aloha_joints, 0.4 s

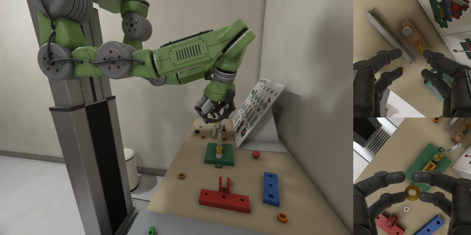R joints -8 -11 87 26 83 -147 33, 460 -49 174, -25 34 -91, 75 66 4, 7, tips 18 -16 128, 18 7 126, -18 18 131, -18 -18 131. L joints 2 -22 73 54 131 134 -90, 477 209 108, 0 0 -100, 78 -63 0, 30, tips 19 23 146, 18 -23 147, -18 -23 146, -18 23 146. Torso joints 739. Base. Camera 513 -601 345, -30 91 -28, 95 29 -6
[0.029, -0.376, 1.282, 0.934, 2.280, 2.331, -1.569, 0.23, 0.019, 0.023, 0.146, 0.018, -0.023, 0.147, -0.018, -0.023, 0.146, -0.018, 0.023, 0.146, -0.144, -0.190, 1.517, 0.454, 1.452, -2.572, 0.575, 0.06, 0.018, -0.016, 0.128, 0.018, 0.007, 0.126, -0.018, 0.018, 0.131, -0.018, -0.018, 0.131, 0.739, 0.000, 0.000, 0.000]

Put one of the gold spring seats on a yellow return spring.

[0.030, -0.380, 1.284, 0.937, 2.281, 2.332, -1.570, 0.24, 0.019, 0.023, 0.146, 0.018, -0.023, 0.147, -0.018, -0.023, 0.147, -0.018, 0.023, 0.147, -0.204, -0.019, 1.399, 0.359, 1.423, -2.528, 0.604, 0.06, 0.018, -0.016, 0.129, 0.018, 0.007, 0.126, -0.018, 0.007, 0.126, -0.018, -0.008, 0.126, 0.739, 0.000, 0.000, 0.000]
